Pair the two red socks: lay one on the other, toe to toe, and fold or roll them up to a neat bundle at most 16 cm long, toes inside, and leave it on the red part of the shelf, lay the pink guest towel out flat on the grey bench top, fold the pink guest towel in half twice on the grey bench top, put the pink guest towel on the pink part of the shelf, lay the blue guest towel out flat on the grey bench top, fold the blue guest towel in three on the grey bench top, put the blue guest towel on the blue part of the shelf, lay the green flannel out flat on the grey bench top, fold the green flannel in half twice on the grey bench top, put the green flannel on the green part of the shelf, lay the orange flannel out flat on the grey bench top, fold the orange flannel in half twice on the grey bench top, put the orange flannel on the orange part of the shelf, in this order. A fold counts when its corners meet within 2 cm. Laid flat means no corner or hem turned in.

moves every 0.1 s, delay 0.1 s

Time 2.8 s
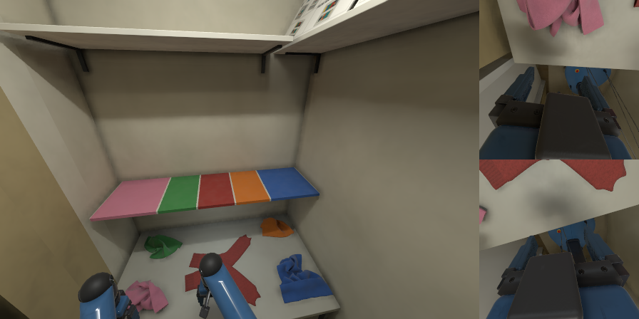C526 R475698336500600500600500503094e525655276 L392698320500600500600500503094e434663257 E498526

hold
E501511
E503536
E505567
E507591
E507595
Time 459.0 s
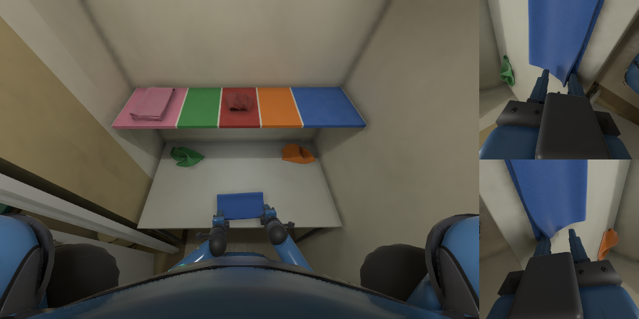C554 R533712320495576565494435576038e568648212 L474712312495576565506565424040e417649225 E500554

R502487484488500499500 L501487484488500499500
R501482489487501499505 L500484490488500499500
R500481496488501499500 L499483496488501500500
R500482500488502499500 L496482501488502500500
R501484501488503500500 L491483502488502500500
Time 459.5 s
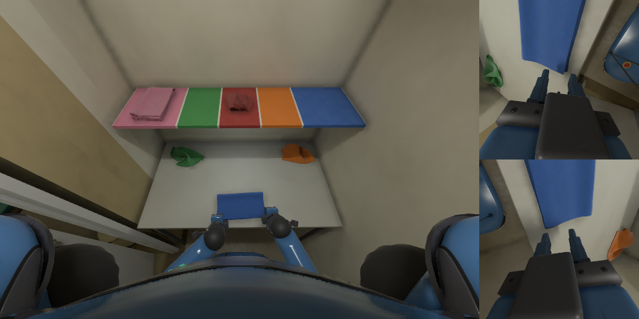C554 R533703315498589546495454589043e565649215 L473703308497589546505546411040e421650222 E500554

R501485501489503500497 L487484503489502500500
R501485502489502499500 L483484505489503499500
R501486502489502499500 L480486508490503499500
R502488502490503500500 L478488511490502500500
R502491503492503500500 L480491512491502500500
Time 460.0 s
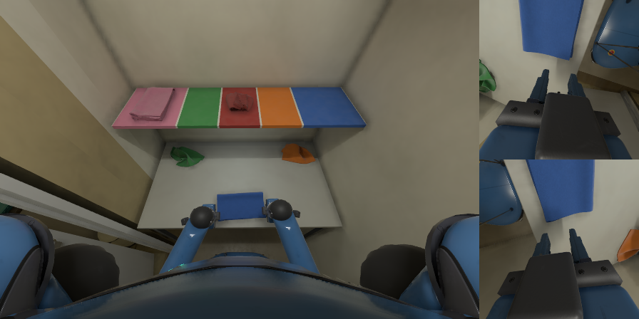C554 R534696316500596527499473596040e559653225 L464696312500596527501527404040e434652223 E500554

R501494503493502499500 L484494511494501500500
R501497502 L489497507496501501500
R500498500498500500500
L499499500
hold
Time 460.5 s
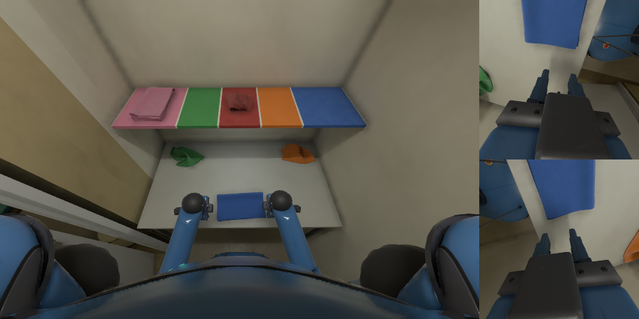C554 R534694317500598521500479598040e557655230 L459694314500598521499521402040e439654227 E500554

hold
B499498500
B495491500
R501500500 B488481500
B483473500
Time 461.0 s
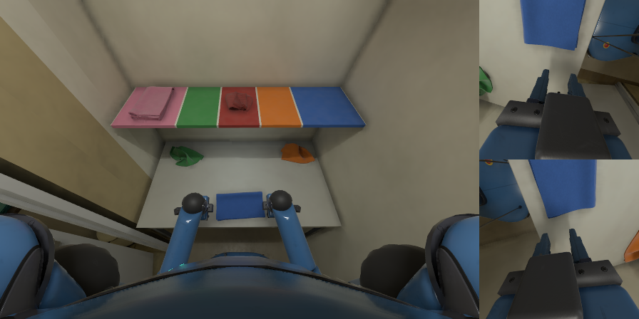C555 R535694316501598520500480598040e559655229 L460694314501598520499520402040e441654225 E500554

B480468500
B479466500
B480469500
B483474500
B488482500
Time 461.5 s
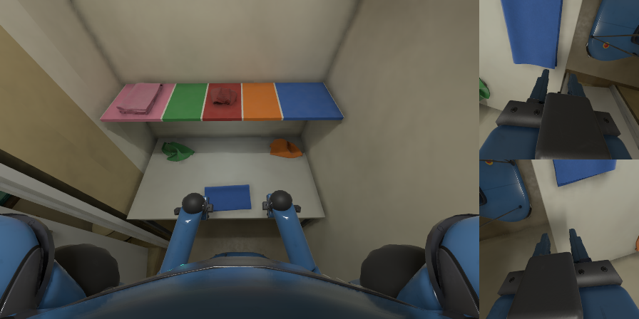C554 R534694317500598521500479598040e555655231 L458693315499598521499521402040e437654228 E500554

B495492500
hold
hold
hold
hold
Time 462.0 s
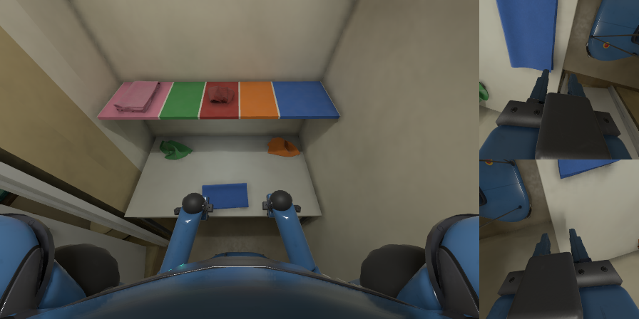C554 R535694316501598521500479598040e558655230 L459694314500598521499521402040e440654226 E500554

hold
hold
hold
hold
R490500506499500500503 L498501507499500500500
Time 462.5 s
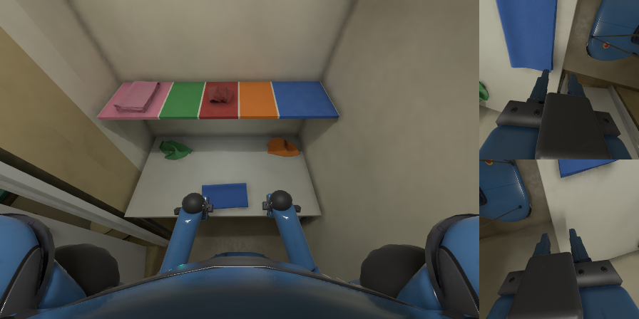C554 R534694317500598521500479598040e557655230 L459694315500598521499521402040e439654227 E500554

R481500511499501500500 L497501513499501500503
R473501516498501500500 L497502519498501500500
R468503519497501500494 L497504523497501500496
R465506522497502500500 L496506525497502500500
R464509523497502501491 L494508525497502500493
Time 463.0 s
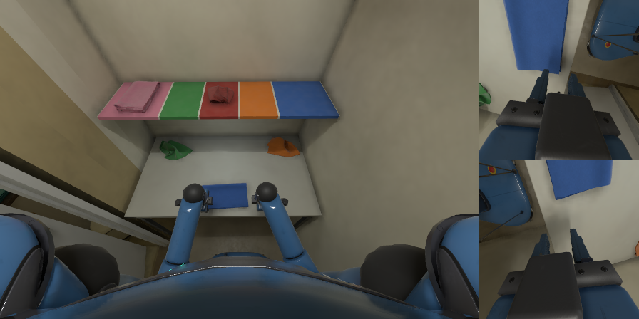C554 R519696326501599517503483599043e552656246 L457696325500599517497517401043e442656239 E500554

R465510521496502501500 L494511523497501500500
R467511519497501501500 L496513521497501500489
R470512519497501501500 L498514518497502500500
R473514519497502501496 L498515516497502501500
R476516517497502500500 L498517515497502501500
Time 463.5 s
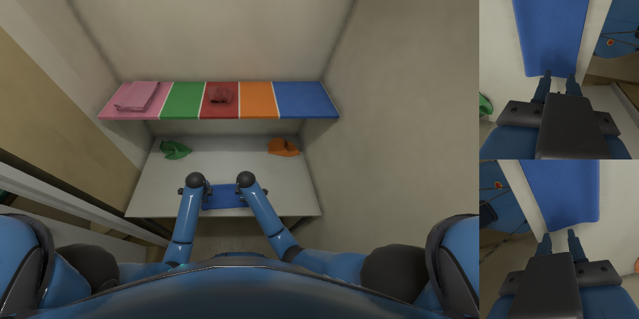C554 R502703337501599510506490599030e542654263 L455703336500599510494510401032e445656252 E500554

R480519516497501500500 L498518514496502500500
R483521514496501501500 L498520511495501500500
R485523512495502501500 L499522508495501500503
R490521509495502501500 L500521505496501500500
R494518506496501501500 L501517503497501500500
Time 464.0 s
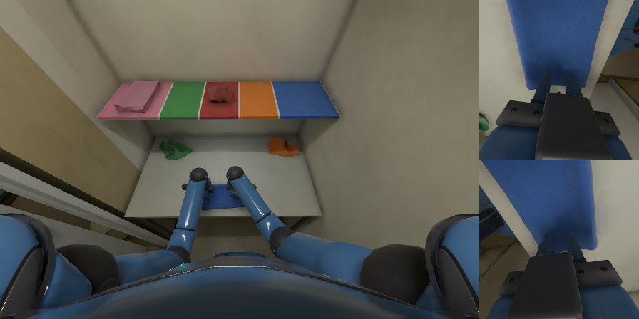C554 R493714344501600501509499600030e535650275 L455715342500600501491501400035e446655261 E500554

R497512503 L501512501498501500495
R499508500 L500508499
R500506499 L500506500
R500506499 L500506500
R500505499 L500505500
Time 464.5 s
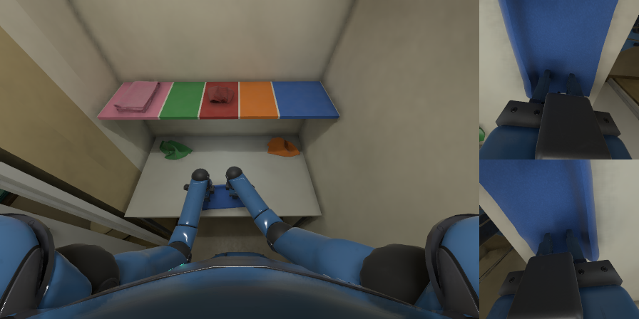C554 R492719345500600500509500600030e533649278 L455719343500600500490500400031e446655264 E500554

hold
hold
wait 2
R503504497 L503504497500500500500
R507504494 L507504494
R512504490 L511504490
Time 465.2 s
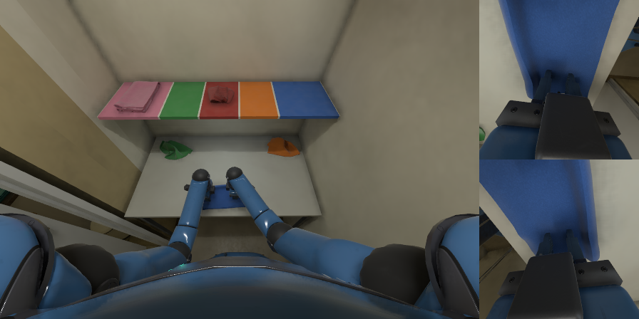C554 R494719344500600500509500600030e534650276 L456719342500600501490501400031e446655263 E500554

R516504487499501500500 L514504488499501500500
R519504486 L517504486
R520504485499501499500 L518504486499501500500
R520504485 L518504486
R519505485499501499500 L518504487499501499500
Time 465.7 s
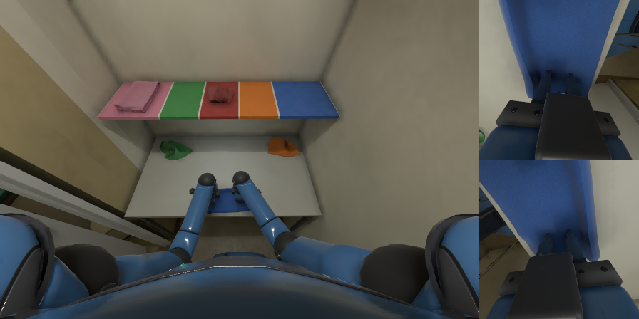C554 R502719338500600500511500599030e540653268 L464719336499600500489500401031e447656258 E500554

R518505485 L518505487
R519504484499501499500 L518505486499501500500
R519504484 L518505484499501500500
R519504484500501500500 L517505484
R518504485 L516504486499501499500
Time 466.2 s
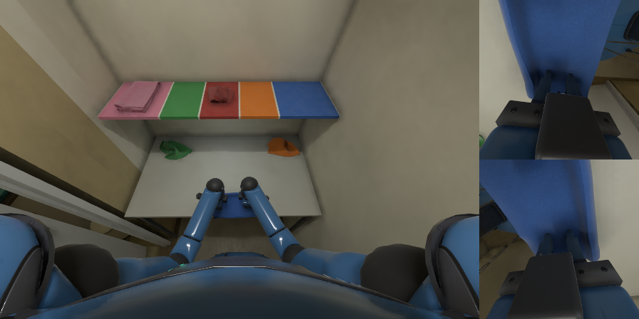C554 R511719331499600501512499599030e546655259 L473719329500600501488500401031e447656254 E500554

R516504486499501499500 L515504487
R514504488 L513504490499501500500
R511504491499501499500 L510504492
R507504495
hold
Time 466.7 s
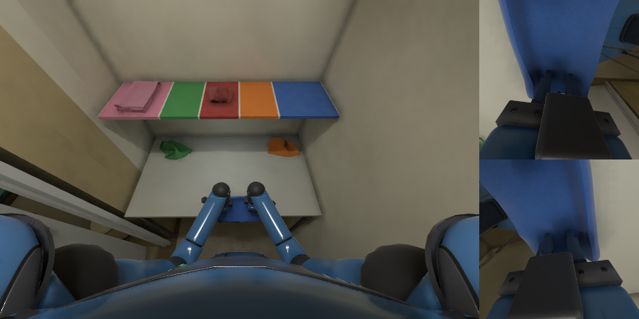C554 R516719326500600501514499599030e550656253 L479719325499600500486500401031e447656252 E500554

hold
L501504499
R503504500 L502504500 B499501500
R505504502 L504504503 B496502500
R507504505 L505504506 B493504500
R508504507 L507504508 B491506500
R509504508 L508504509 B490508500
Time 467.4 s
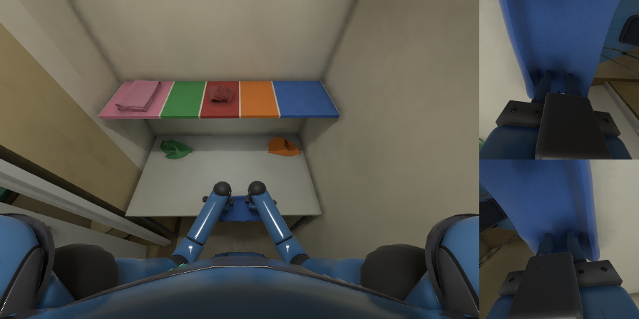C554 R518719328500600500514500599030e548656254 L480719327500600500486500401031e447656255 E500554

R509504509 L508504510 B489508500
R509504509 L508504510 B489507500
R508504508 L507504509 B490507500
R508504507 L506504507 B492506500
R506504505 L505504505 B494504500
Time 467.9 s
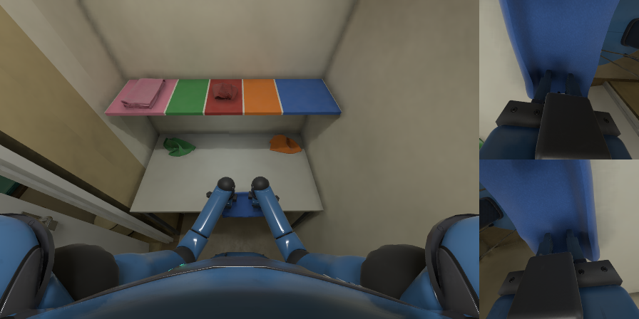C554 R522719334500600501514499599030e548656258 L484719333500600500486500401031e450655261 E500554

B497502500
hold
R502504499
hold
hold
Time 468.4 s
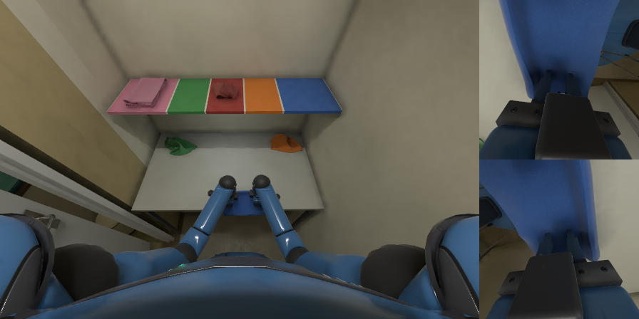C554 R523719335500600500514500599030e548655259 L485719334500600500486500401031e451655262 E500554

R501493499502501500504 L500501501500500500500
R502486497505502499513 L500503501
R503484494508503498500
R503483491510504498526
R503486488512504498500
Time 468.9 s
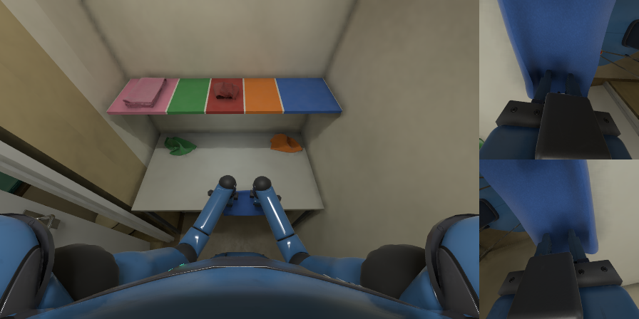C554 R523713333502600510517490598050e551656251 L485719334500600500486500401031e451655262 E500554

R503490486513504497513
R503493485513504497500
R502495485513504497508
R501499487513503497500
R501502490514502497505
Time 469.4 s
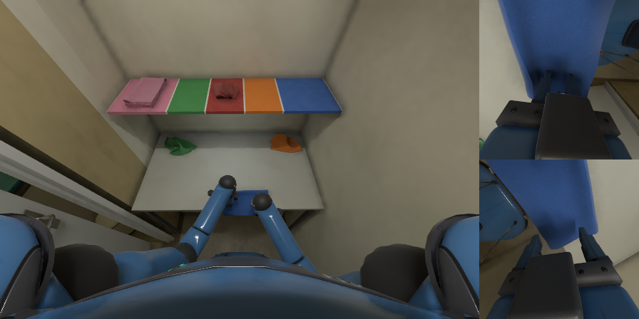C554 R525708325509594533523466591077e559655234 L485719334500600500486500401031e451655262 E500554

R499506493514501496500
R498509495513500496505
R498511496513500497500
R498513498514500497500
R499516499514500496500
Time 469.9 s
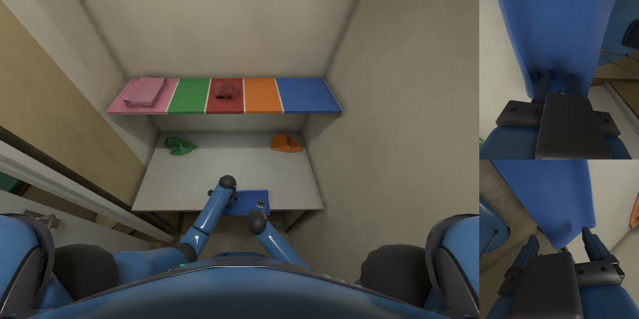C554 R524713321516581556521442578087e568653230 L485719334500600500486500401031e451655262 E500554

R500517501514500496500
R501514502513500497500
R501509504513500497500
R502503508513499497500
R503500512512499497500
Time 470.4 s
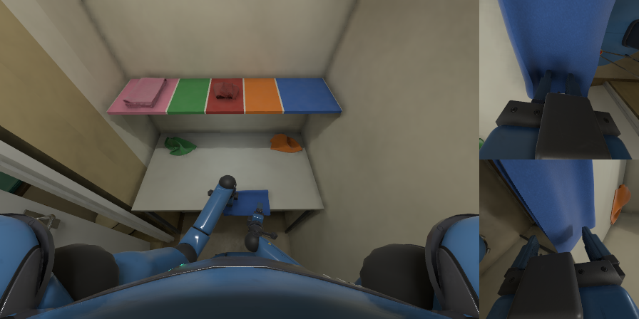C554 R524719322521563575517422560087e571653233 L485719334500600500486500401031e451655262 E500554

R503498513509500497500
R502497511506500498500
R502498506503500499500
R501500502
hold
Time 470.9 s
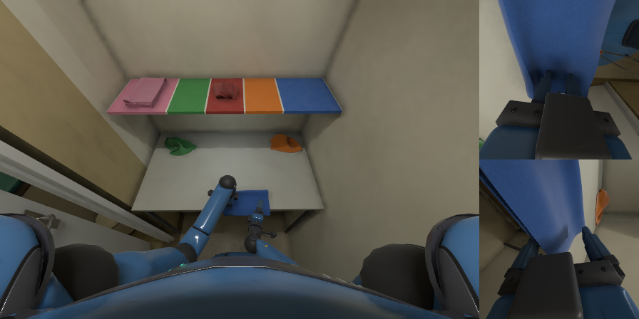C554 R526718327522552583513414550087e569654234 L485719334500600500486500401031e451655262 E500554

hold
R500500499501500500486
R499500498502500500472
R499500498502500499500
R499500498501500499460
R499500498501500500462
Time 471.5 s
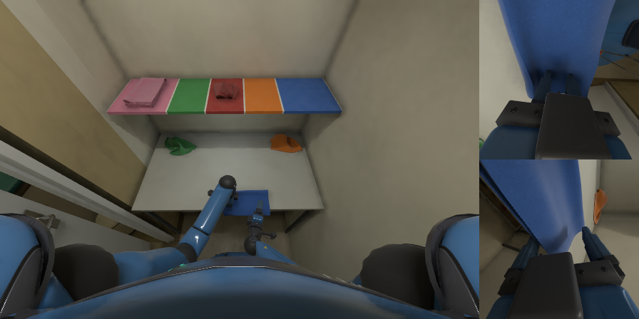C554 R525718326523549584512413548076e569654234 L485719334500600500486500401031e451655262 E500554

R499501497501500500462
R499502497
R500503497500500500477
R499503498
R499503498500500500491
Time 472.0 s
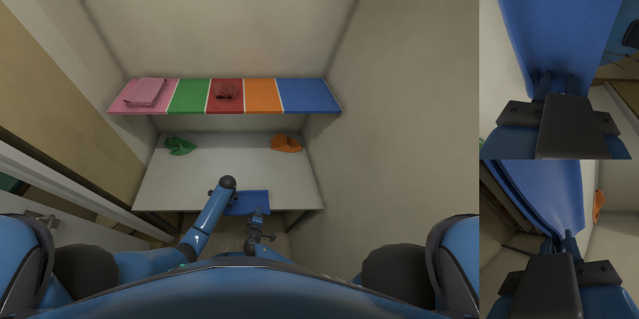C554 R525719324523548584512413547018e570654235 L485719334500600500486500401031e451655262 E500554

R499502499500500500491
R500502499500500500496
hold
hold
hold
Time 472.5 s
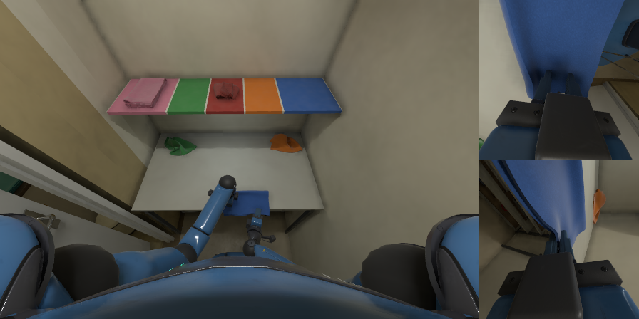C554 R524720324523548585512412546009e570654235 L485719334500600500486500401031e451655262 E500554

L500496499502501500503
L499489498505501499512
L499484496508501499500
L500481493510502498526
L501484489512502498500
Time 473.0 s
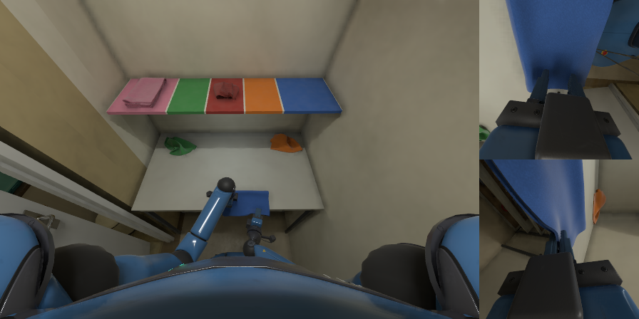C554 R524720323523548585512412546009e570654235 L485713332502599511484511402054e448656254 E500554

L501489487513501498515
L501492485514501498500
L500494484514501497509
L500497487514501497500
L500501490514500498504
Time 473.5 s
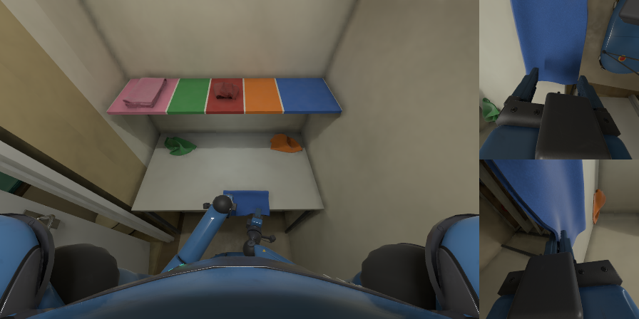C554 R524720324523548585512412546009e570654235 L485708324507593536483537408078e437655237 E500554

L499506492514500498500
L498509494514500497505
L498511496514500497500
L499513497514500498500
L500515498514500498500
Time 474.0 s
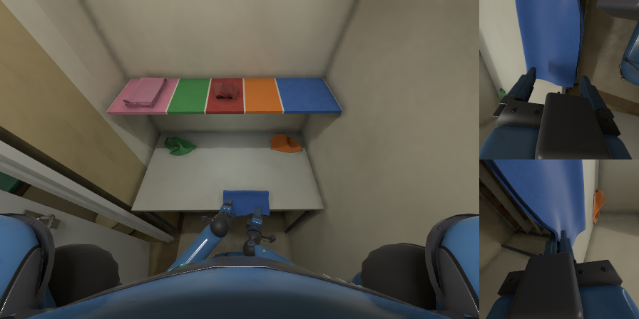C554 R524720324523548585512412546009e570654235 L484713321510580559486560421088e427652228 E500554

L501516500515501497500
L501513502514501497500
L501508503514500497500
L501504507513500498500
L501500511512500498500
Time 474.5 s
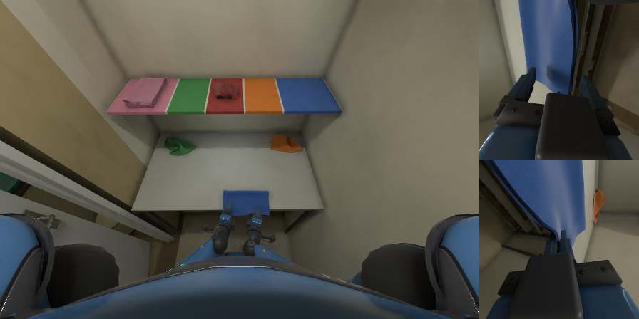C554 R524720324523548585512412546009e570654235 L485719323514561578489579440088e423651228 E500554

L502497513510500498500
L502497511507500499500
L501498506
hold
L500500500
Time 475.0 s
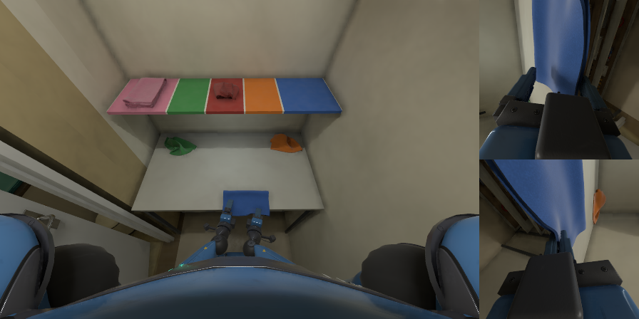C554 R524720324523548585512412546009e570654235 L486718327515552584490585449088e424652229 E500554

hold
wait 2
L500500499501500499486
L499500498502500499472
L499500497502500500500
L499500497502500500465
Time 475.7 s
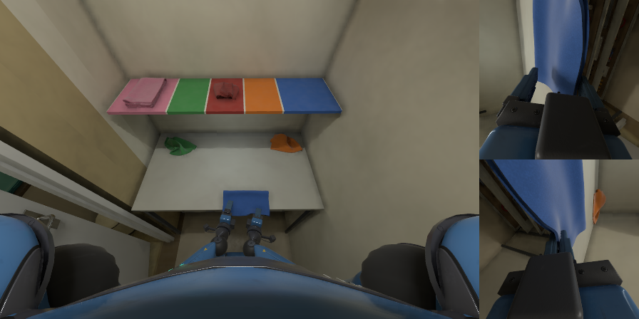C554 R524720324523548585512412546009e570654235 L486718326515550585491587451067e424652229 E500554

L499500497
L499500497501500500479
L500501497
L500503497500500500485
L500503498
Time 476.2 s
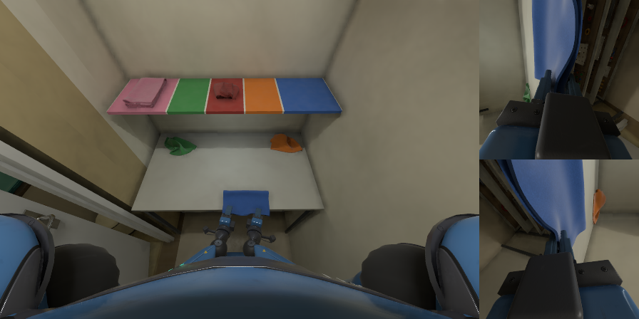C554 R524720324523548585512412546009e570654235 L485719325515549586491587452020e422652229 E500554

L500503498500500500490
L500502498500500500490
L499502498500500500491
L499501499500500500491
L500500500500500500491
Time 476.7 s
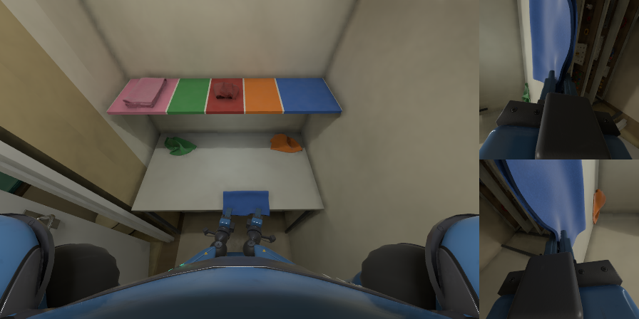C554 R524720324523548585512412546009e570654235 L485720324516548586491588452018e422652230 E500554

hold
hold
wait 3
R501494502498500500500 L501493502499500500500
R501486505497500501500 L501484505497500500500
R500476509496500501500 L501476509496500501500
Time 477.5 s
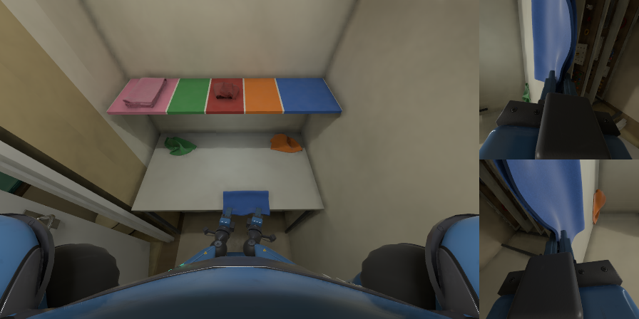C554 R525717324523550584513413548008e571653234 L485717325516550585491587451017e422651228 E500554

R499468513495500501500 L501470512496500501500
R500464518495501501500 L501466518495500501500
R502463523496501501500 L500464523496500501500
R502464525497500501500 L502464525497500501500
R504465525497500501500 L506465524497500501500
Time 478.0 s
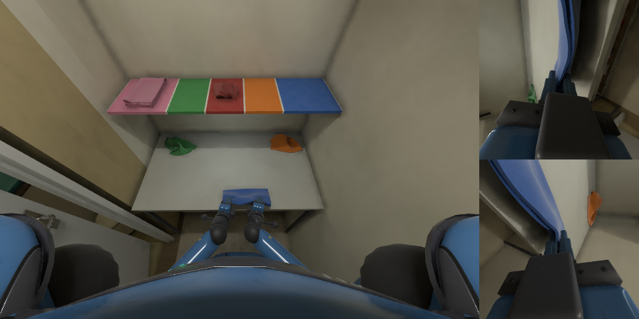C554 R525698335522557579515418555008e567654231 L486698335515557581490582444016e427652227 E500554

R508466525499500500500 L509466524
R511466524 L510466524501500501500
R513466522 L512465522
R515465522501500500500 L514464521501500500500
R515465521502500499500 L515464520502500499500
